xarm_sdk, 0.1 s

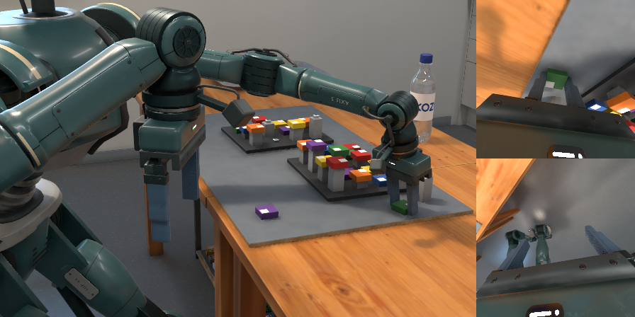R 355 -324 974, 0 0 -100, 0 -100 0, 110. L 654 225 763, 14 16 -98, -74 68 0, 35. Base. Camera 578 -1010 1308, -20 92 -35, 98 21 0
right.set_servo_cartesian([354.9, -324.1, 973.7, -180.0, 0.0, 0.0])
right.set_gripper_position(850)
left.set_servo_cartesian([654.2, 225.3, 763.3, 179.8, 12.2, -132.7])
left.set_gripper_position(274)
base.move(0.0, 0.0, 0.0)

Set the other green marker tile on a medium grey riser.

left.set_servo_cartesian([654.1, 225.3, 770.3, 179.9, 12.2, -132.7])
left.set_gripper_position(207)
base.move(-0.1, 0.3, 0.0)
